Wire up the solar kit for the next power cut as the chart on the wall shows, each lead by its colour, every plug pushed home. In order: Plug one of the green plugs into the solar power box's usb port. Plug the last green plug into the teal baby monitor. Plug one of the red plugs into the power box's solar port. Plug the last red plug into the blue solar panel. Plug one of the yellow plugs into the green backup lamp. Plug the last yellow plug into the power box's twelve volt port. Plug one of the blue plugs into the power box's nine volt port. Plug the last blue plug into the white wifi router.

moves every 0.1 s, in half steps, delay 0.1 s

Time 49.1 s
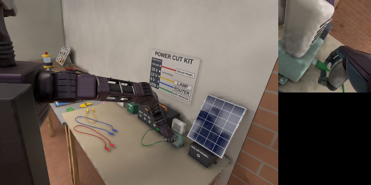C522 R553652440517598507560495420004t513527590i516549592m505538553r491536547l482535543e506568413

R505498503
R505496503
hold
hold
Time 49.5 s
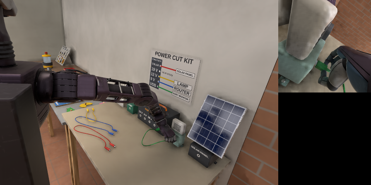C522 R555653440517598507560495420004t513527590i516549592m505538553r491536547l482535543e505569414

hold
R499500506
R500500508
R504500511
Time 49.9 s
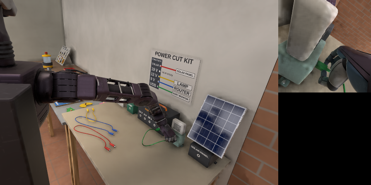C522 R555653440517598507560495420004t512527590i515549592m505538553r491536547l482535543e505569414

R507500516
R510500519
R512500519
R508502516
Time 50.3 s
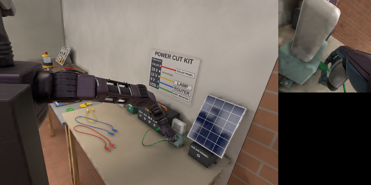C522 R556653442517598506559495420004t512528590i515550592m505538553r491536547l482535543e502572416

hold
R500500508
R495500503
R492500498
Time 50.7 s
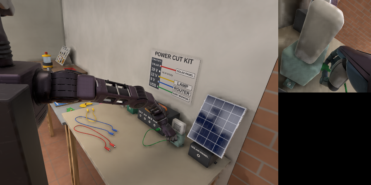C522 R557653442517598507559495420003t510528589i515550592m505538553r491536547l482535543e501574417

R491498496
R490498498
hold
hold
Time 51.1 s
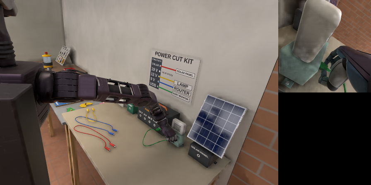C522 R556653442517598507560495420003t513528589i516550592m505538553r491536547l482535543e504570415

Rt503517491i503481488
Rt501506498i501493497
R494498499t500499500i500501500
Rt500497500i500503500
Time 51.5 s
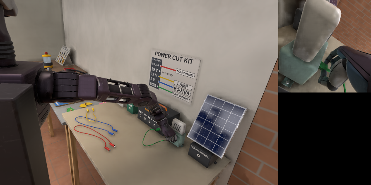C522 R556653442517598507560495420004t513527590i516551593m505538553r491536547l482535543e504570415

Rt499495500i499504499
Rt500492500i499507498m500499504r500499504l500499503
Rt501495500i499507498m500498506r500499503
Rt501498501i499504500m500498506r500498506l501498505
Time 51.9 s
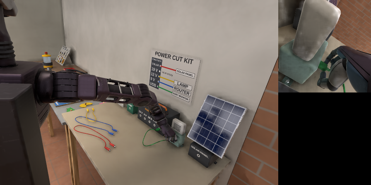C522 R555653442517598507560495420012t512522590i515556592m505538554r491536548l482535543e504570415

Rt501501501i499500500m500500505r500500503l500500503
Rm500500504r500500503
Rr500500502l500500501
Rr500500503l500500501
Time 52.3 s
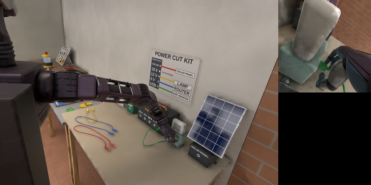C522 R555653442517598507560495420015t514520591i514559591m505536561r491534553l481534548e504570415

Rr501500503
Rr501500503l500500501
Rl501499502
R495490497
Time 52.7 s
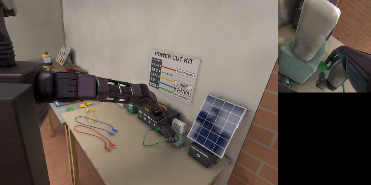C522 R555653442517598507560495420014t514521591i514559591m505536562r492534556l481534549e504570415

R491474496
R484456488504500499500
R474448481512500501500r499500499
R464452471522496501500t500502499i500498499r499500498l500500499
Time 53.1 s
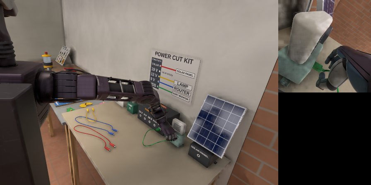C522 R554647441518598508560496420014t514521591i514559591m505536562r492534557l482533550e507565412

R453464462536494504500t501505499i501495499m500500498r500500497l500500498
R450476457544492504500t500501500i500499500m500501500r500500499l500500499
R449480457548492505500t501504499i501496499m500500499r500500499l500500499e527472377
R453482462544494504500t500498501i500501501m500500501r500500501l500500501
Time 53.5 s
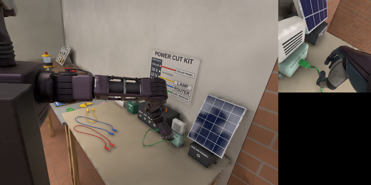C522 R546641434515594532563516424010t514524590i515556591m505536561r492534555l482533549e516555392

R458486468538494505500m500500501
R469488476528494505500
R476494482520496503500
R486496490512498503500
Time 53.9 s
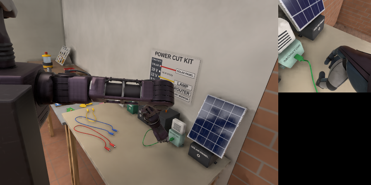C522 R538638429511584553565535433011t514522591i515556592m505536562r492534556l482533550e519551374

R493498496506500501500
R496498499
hold
hold
R489498502500504500500
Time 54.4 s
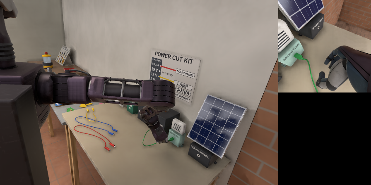C522 R537638428510582557565538434012t514522591i515556592m505537562r492534556l482533550e519550371

R481498504502510500500
R466500506504518501500
R455500508504524501500
R442500511506532501500
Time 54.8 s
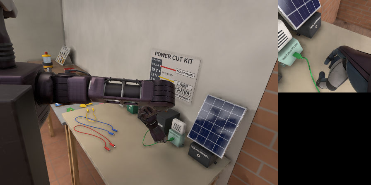C522 R534638428513581557561539431012t514522591i515556592m505537562r492534556l482533550e519550372

R431500512505540503500
R417500513507546504500
R408502515507552504500
R399504517505556503500
